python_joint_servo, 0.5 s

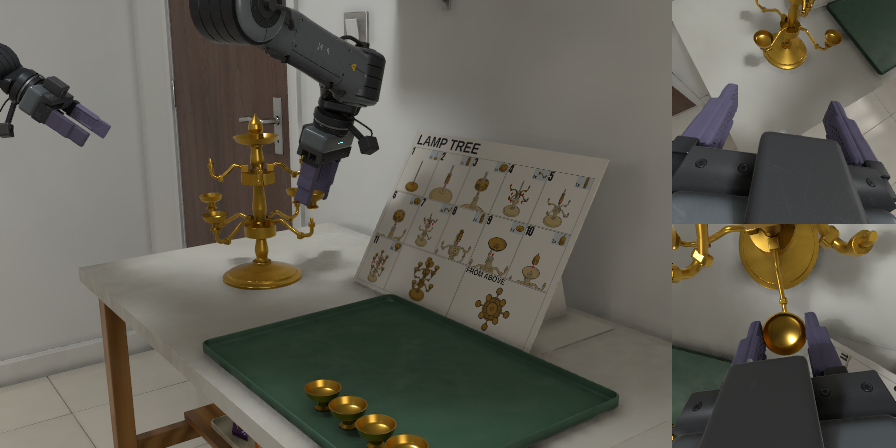R joints -5 -4 15 81 -52 -69 -45, 371 -175 173, 6 33 -94, 98 -18 0, 44. L joints 7 67 -62 99 -16 20 24, 309 238 275, 24 -77 -59, -95 -30 0, 94. Torso joints 781. Base. Camera -828 -702 450, 90 36 -25, 37 -93 -2
right.servo_j([-0.089, -0.078, 0.259, 1.408, -0.901, -1.197, -0.789])
right.gripper.move(0.044)
left.servo_j([0.121, 1.170, -1.077, 1.723, -0.280, 0.346, 0.417])
left.gripper.move(0.094)
torso.move(0.781)
base.move(0.000, 0.000, 0.000)

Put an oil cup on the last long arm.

right.servo_j([-0.091, -0.067, 0.241, 1.394, -0.877, -1.175, -0.797])
right.gripper.move(0.034)
